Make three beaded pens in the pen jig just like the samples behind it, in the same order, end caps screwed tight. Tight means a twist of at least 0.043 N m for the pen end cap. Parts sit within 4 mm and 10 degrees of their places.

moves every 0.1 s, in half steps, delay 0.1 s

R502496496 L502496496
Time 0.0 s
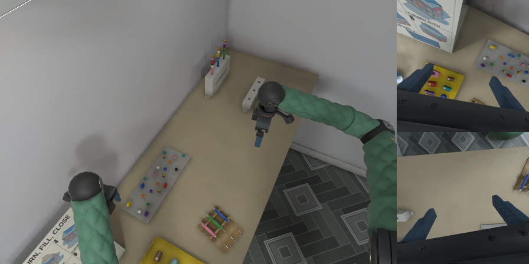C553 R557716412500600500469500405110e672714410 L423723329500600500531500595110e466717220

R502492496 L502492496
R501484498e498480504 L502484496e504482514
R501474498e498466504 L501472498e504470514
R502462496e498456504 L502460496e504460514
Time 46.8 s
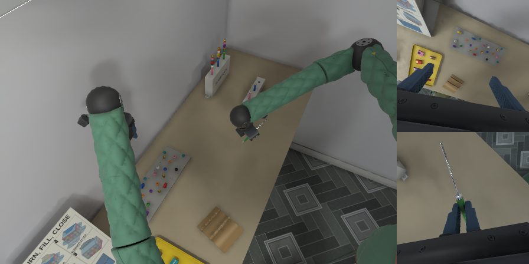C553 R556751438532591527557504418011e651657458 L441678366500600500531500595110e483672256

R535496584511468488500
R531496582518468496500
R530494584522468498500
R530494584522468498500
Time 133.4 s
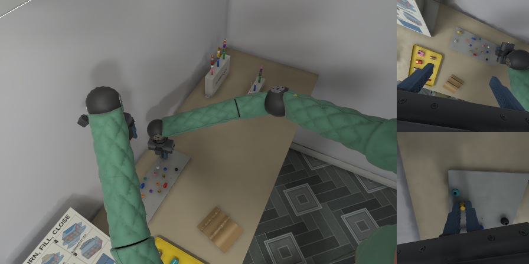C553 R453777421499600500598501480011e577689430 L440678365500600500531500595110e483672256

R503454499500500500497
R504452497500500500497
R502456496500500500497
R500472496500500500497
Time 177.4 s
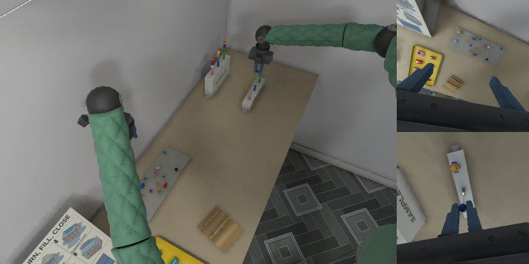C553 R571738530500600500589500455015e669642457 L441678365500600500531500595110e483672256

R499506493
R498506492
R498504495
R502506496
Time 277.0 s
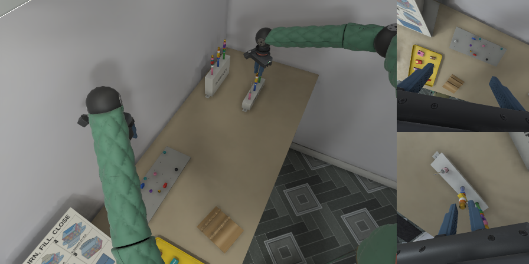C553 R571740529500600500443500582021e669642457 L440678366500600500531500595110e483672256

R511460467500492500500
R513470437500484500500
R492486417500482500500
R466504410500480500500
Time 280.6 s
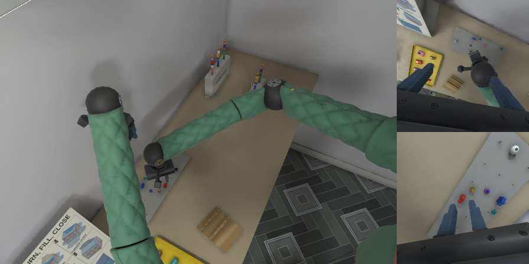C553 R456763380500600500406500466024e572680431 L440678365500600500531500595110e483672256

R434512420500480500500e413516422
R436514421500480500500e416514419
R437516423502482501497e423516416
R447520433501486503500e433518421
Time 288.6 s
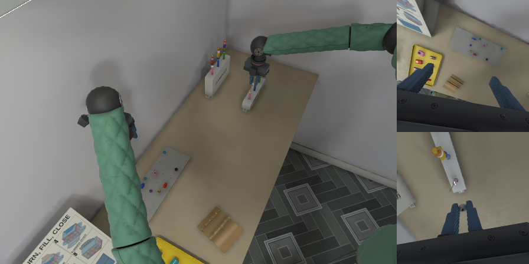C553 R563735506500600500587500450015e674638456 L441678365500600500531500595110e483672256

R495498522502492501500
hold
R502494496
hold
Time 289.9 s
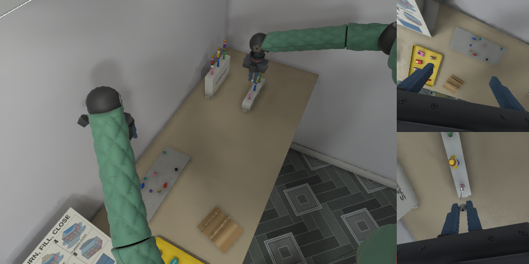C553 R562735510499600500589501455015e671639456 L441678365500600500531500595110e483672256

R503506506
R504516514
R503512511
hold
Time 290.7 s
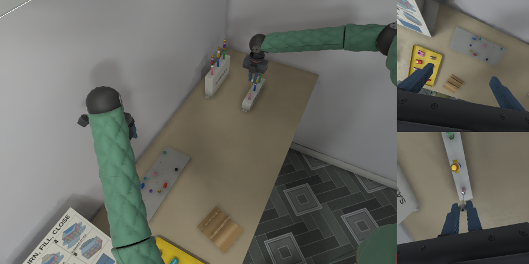C553 R562738513499600500589501455015e670640457 L441678365500600500531500595110e483672256

hold
R501498498
R499500497
R498504495
R499506493
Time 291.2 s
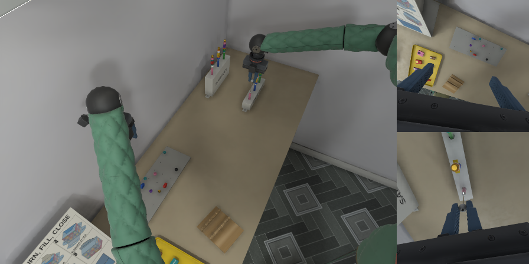C553 R562739513499600500589501455015e670640457 L441678366500600500531500595110e483672256

R499504493
R500506496
R504518497
R506532497
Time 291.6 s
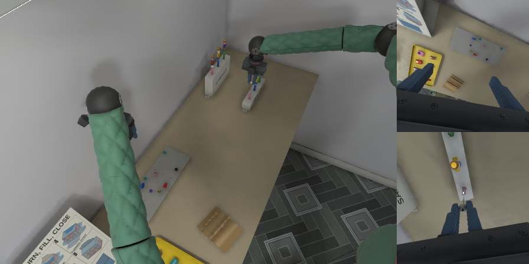C553 R561741512499600500589501455015e669641457 L441678365500600500531500595110e483672256

R505544498
R501552498e459522505
R501548498
R501534498
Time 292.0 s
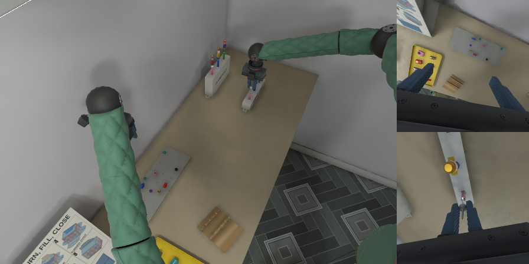C553 R562751512499600500589500455015e666643457 L441678366500600500531500595110e483672256

R502518496
hold
hold
hold
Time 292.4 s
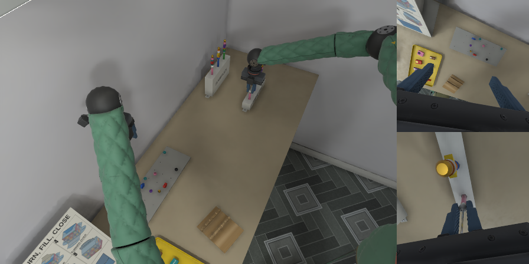C553 R562757512499600500589501455015e664645458 L440678366500600500531500595110e483672256

R502494496500500500514
R501496498500500500510
R501496498
hold
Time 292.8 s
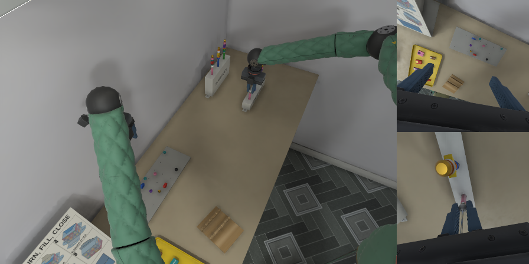C553 R562756512499600500589501455018e664645458 L441678365500600500531500595110e483672256

hold
hold
R502492496
R501478498
R501460498
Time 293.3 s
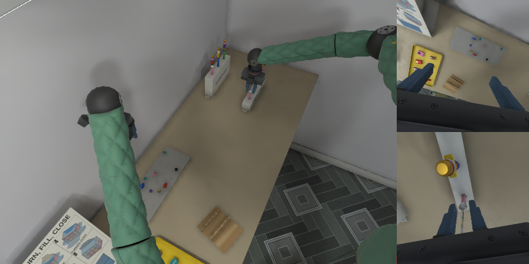C553 R562756512499600500589501455025e664645457 L441678365500600500531500595110e483672256

R502434496
R504414493
R509414475500496500500
R507430452500492500500
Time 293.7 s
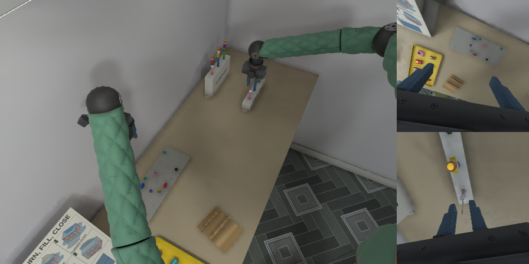C553 R562743512499600500589501455025e669641457 L440678366500600500531500595110e483672256

R488466433500486500500
R460502422500482500500
R436520425498482499500
R421522435498484499500
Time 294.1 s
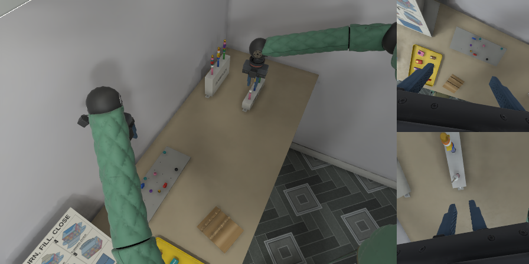C553 R559736499499600501593501464025e672639456 L441678365500600500531500595110e483672256

R414524440500486500500e414534513
R414524441500486500500
R417518440500484500500
R420520442500484500500
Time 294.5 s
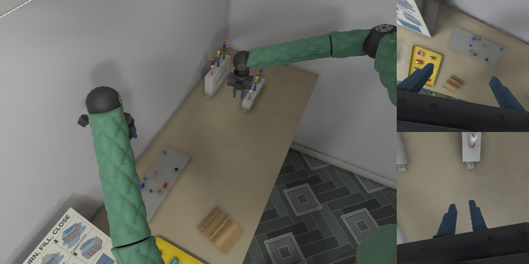C553 R540742486500600500597500475025e658644458 L440678366500600500531500595110e483672256

R417520442502484501500
R416520442502484501500
R416520441500484500500
R417522442500484500500e401532490
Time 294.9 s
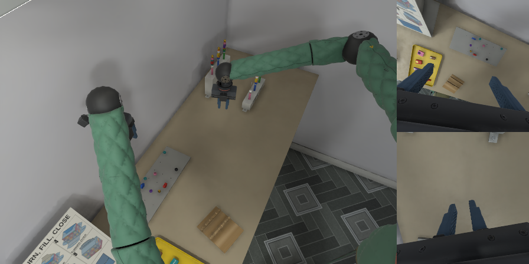C553 R521747473500600500599500487025e642651459 L441678365500600500531500595110e483672256

R416522441499484502500
R414520441501484503500
R416522441502484501500
R417520442500484500500
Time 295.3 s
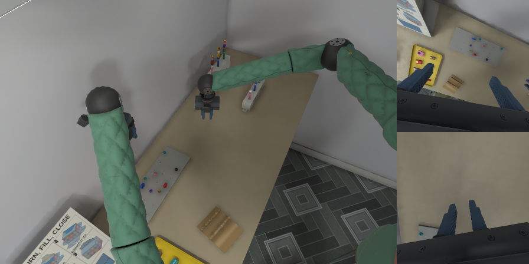C553 R502753461499600500600501499025e624657457 L440678366500600500531500595110e483672256

R416520441500484500500e392532470
R414520441502484501500
R416518441502484501500
R417520440500484500500
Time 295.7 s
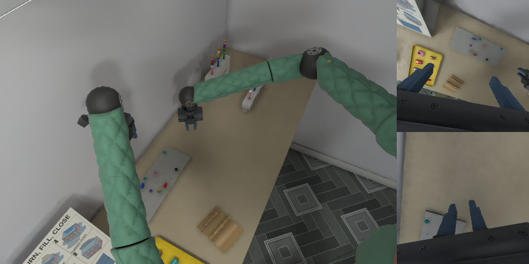C553 R483759449500600500599500512025e605662451 L440678365500600500531500595110e483672256

R416522441500484500500
R416522441502484501500
R421524444502486501500e399534439
R429528451501488503500e408530439
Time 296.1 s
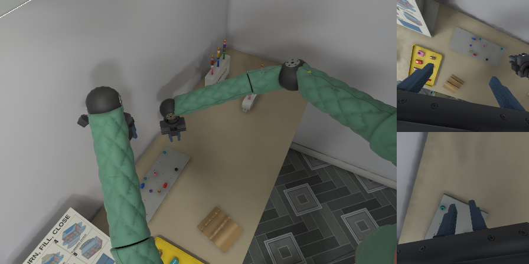C553 R464764436500600500597500524025e586669442 L440678365500600500531500595110e483672256

R451526465501490503500
R475524480
R492512494500498500500
hold
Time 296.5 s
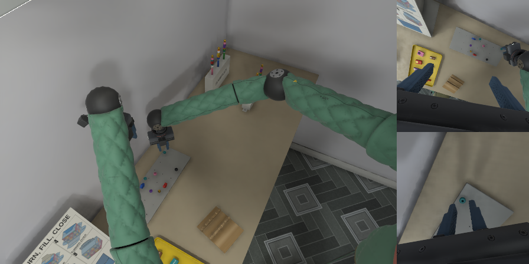C553 R453771429500600500595500531025e574673435 L440678365500600500531500595110e483672256

hold
hold
R505508496
R505520496
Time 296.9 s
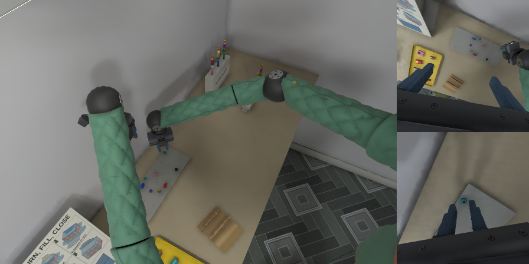C553 R452772429500600500595500531025e573673434 L441678366500600500531500595110e483672256

R504526497
R503522499
R502512496
R502502496
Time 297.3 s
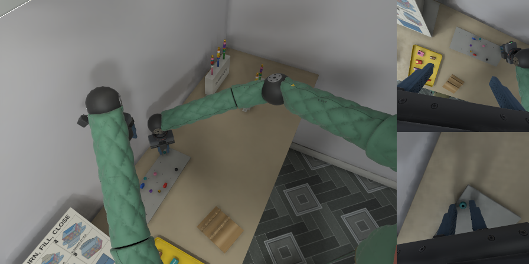C553 R453777429500600500595500531025e573676433 L440678365500600500531500595110e483672256

hold
R503496499502500501486
hold
hold
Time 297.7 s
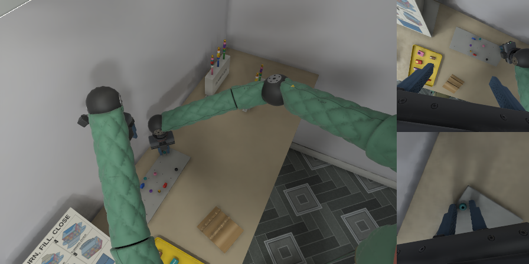C553 R453778429499600500595501531025e573676433 L441678365500600500531500595110e483672256

hold
R502492496
R502474496
R501456498
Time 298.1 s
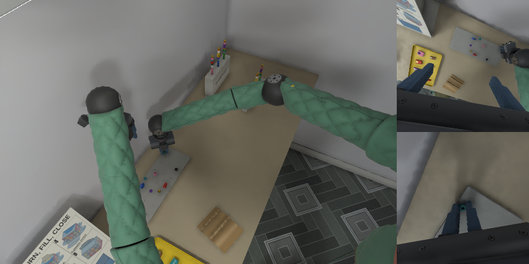C553 R453778429499600500595501531014e573676433 L440678366500600500531500595110e483672256

R501450498e482486495
R501454498
R501472498
R501488498
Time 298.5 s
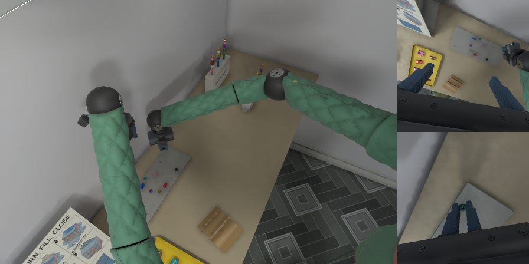C553 R453769429499600500595501531014e574672435 L441678365500600500531500595110e483672256

hold
hold
R520490509500502500500
R541482522500506500500
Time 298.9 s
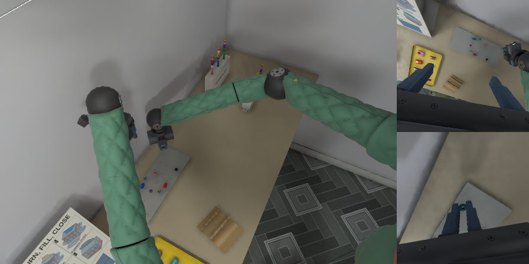C553 R453768429499600500595501531014e574671436 L440678366500600500531500595110e483672256

R560476536500512500500
R576472545500514500500
R584472551500516500500e558486531
R585470552498516499500e561484530
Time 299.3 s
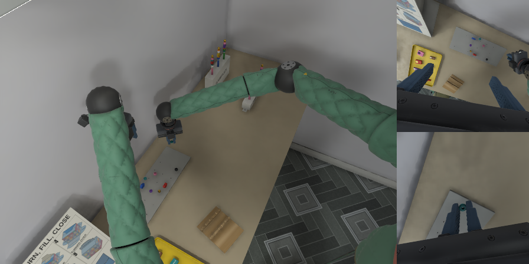C553 R465764436499600501597501524014e587668443 L441678366500600500531500595110e483672256

R581472548498514499500e559490525
R584474551500516500500e558488524
R582472550500516500500
R582472550500516500500
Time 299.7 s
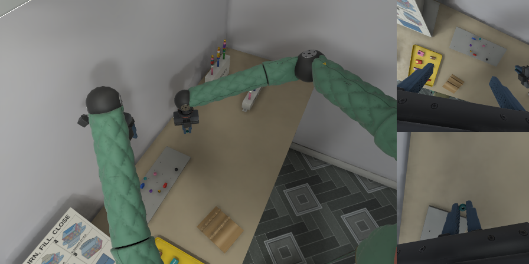C553 R483759448499600500599501512014e605663451 L440678365500600500531500595110e483672256

R582470550501516498500
R585470552499516497500
R584470551498514499500
R585470552500516500500
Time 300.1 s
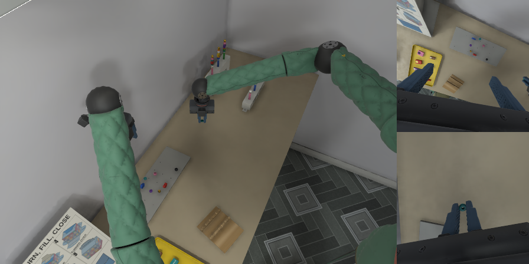C553 R501753460500600500600500500014e623657456 L441678366500600500531500595110e483672256

R582468550500516500500
R584468551500516500500e554478506
R585470552500516500500e554476504
R581470548500514500500
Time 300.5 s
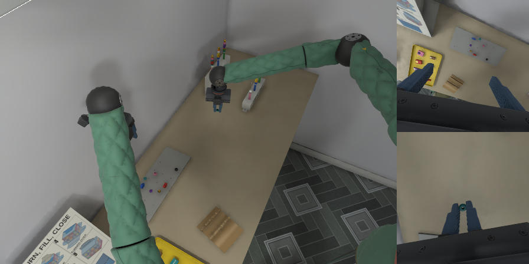C553 R520747472499600500599501487014e641651459 L441678366500600500531500595110e483672256

R585470552500516500500
R584470551500516500500
R585470550500516500500
R583470549501516498500
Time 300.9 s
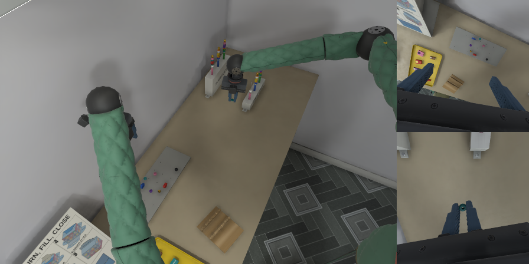C553 R538741484499600500597501476014e657645458 L441678366500600500531500595110e483672256

R581472552501514498500
R579474556498514499500
R566480567500516500500
R547486573500516500500
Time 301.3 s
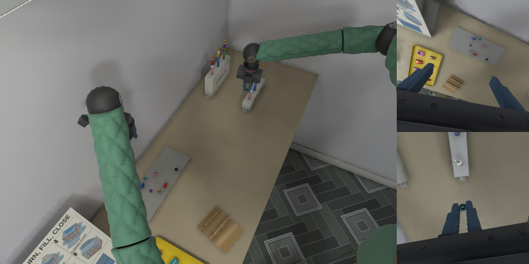C553 R556736496500600500594500465014e671639457 L441678365500600500531500595110e483672256

R522494561500514500500
R507500547500510500500
R498500521
R500496504
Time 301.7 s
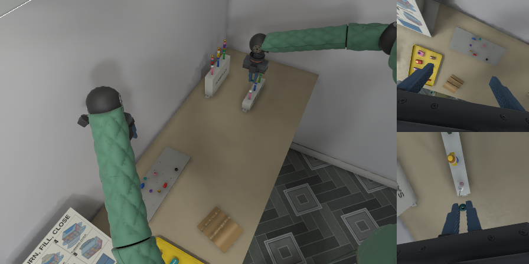C553 R561735510499600500589501455014e671639456 L440678366500600500531500595110e483672256

R501494498503500499500
hold
hold
hold
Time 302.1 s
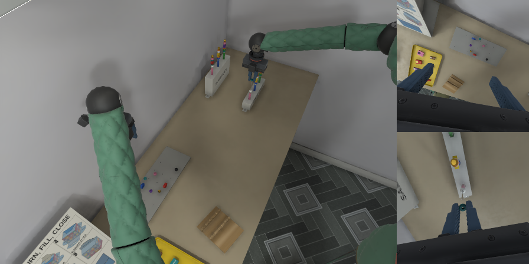C553 R561735511500600500589500455014e671640457 L441678365500600500531500595110e483672256

hold
R506508506
R511518513
R509512509
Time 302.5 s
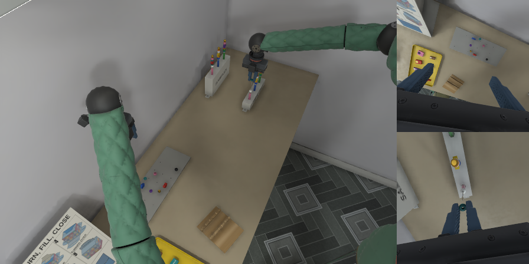C553 R561737512500600500589500455014e670640457 L441678366500600500531500595110e483672256

hold
hold
hold
hold
hold
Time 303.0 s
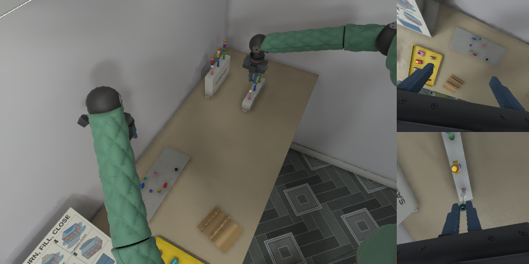C553 R562739513500600500589500455014e670640457 L441678365500600500531500595110e483672256

R502498496
R500502496
R499504493
R498506492
R498504495
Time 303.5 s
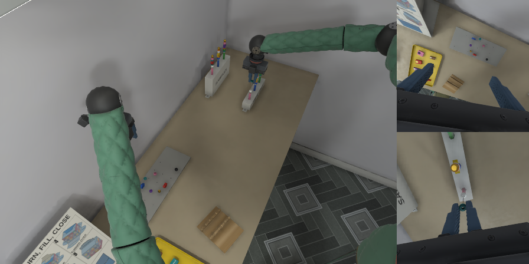C553 R562740513500600500589500455014e669640457 L441678366500600500531500595110e483672256

R502506496
R504514497
R504524497
R502534496
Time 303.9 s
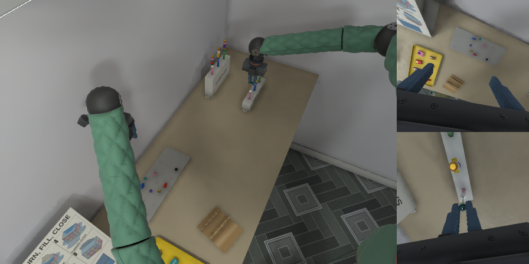C553 R562743512500600500589500455014e669641457 L441678365500600500531500595110e483672256

R502540496
R502536496
R503526499
R501512498
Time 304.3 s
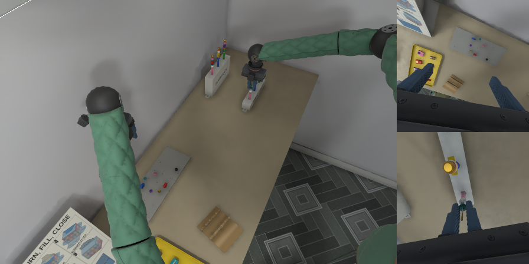C553 R562751512500600500589500455014e666644457 L440678366500600500531500595110e483672256

hold
hold
hold
hold
R501496498500500500509
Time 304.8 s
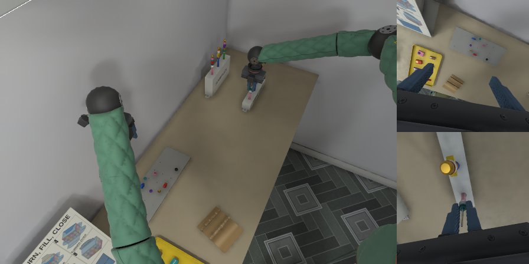C553 R562753512500600500589500455014e665644457 L441678365500600500531500595110e483672256

hold
hold
hold
R502492496
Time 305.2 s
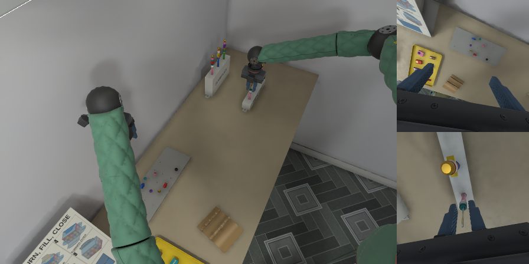C553 R562754512500600500589500455023e665644457 L441678366500600500531500595110e483672256

R502478496
R502460496
R504434497
R505416491
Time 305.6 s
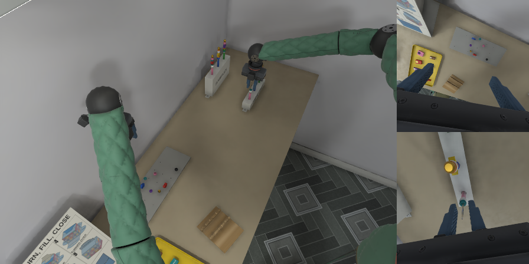C553 R562748512500600500589500455023e667643457 L440678366500600500531500595110e483672256

R513424464
R513450432
R491484418
R463506412
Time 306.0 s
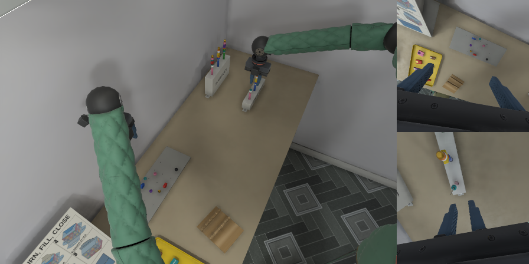C553 R564735503500600501589501455023e675638456 L441678365500600500531500595110e483672256

R441520412
R432520419e438526514
R430518422
R426516418
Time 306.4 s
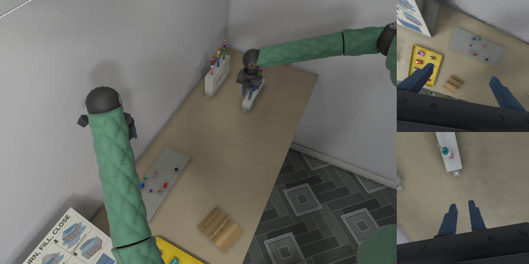C553 R551739486500600501589500455023e670640457 L440678366500600500531500595110e483672256

R428518414
R432518419499500502503
R431518420
R432520423500500500500
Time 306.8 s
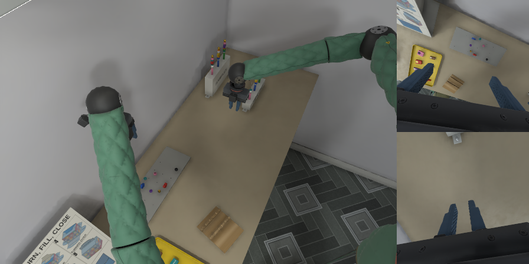C553 R535744468499600500589501455025e657645458 L441678365500600500531500595110e483672256

R432520423500500500496
R433518421e415530498
R431516418
R431514420
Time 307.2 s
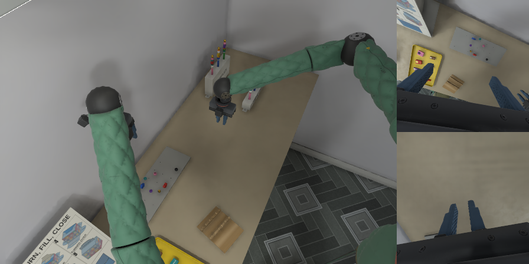C553 R520749451499600500589501455022e642652459 L440678366500600500531500595110e483672256

R432518419
R435518422
R434518424e406532481
R433518421
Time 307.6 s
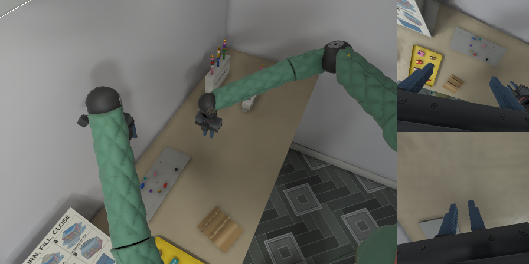C553 R504754434500600500589500455022e626658457 L440678365500600500531500595110e483672256

R432516423
R431518420500498500503
R432518423
R430518419e403534460
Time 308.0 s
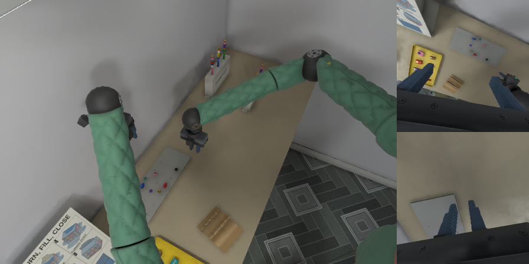C553 R489759418500600500590500456025e608664452 L440678365500600500531500595110e483672256

R431516420502500501496e403528457
R435514422e409530454
R433516421e409532449
R431518420
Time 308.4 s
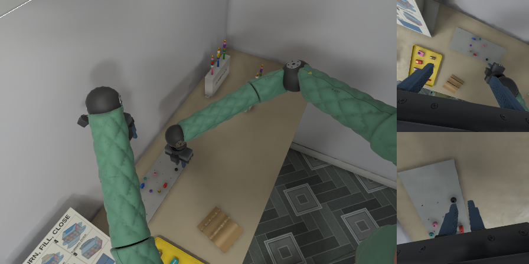C553 R474763401500600500590500456021e590670444 L440678365500600500531500595110e483672256

R436520425
R444522434
R462524453
R481522476
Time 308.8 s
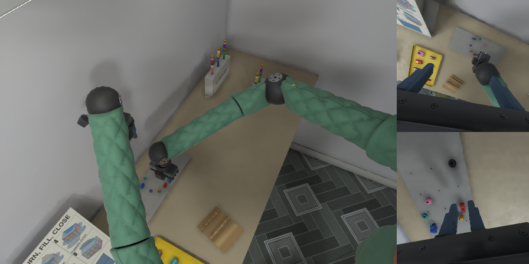C553 R460769386500600500590500456021e573676434 L440678365500600500531500595110e483672256

R495512488
R500502496
hold
hold
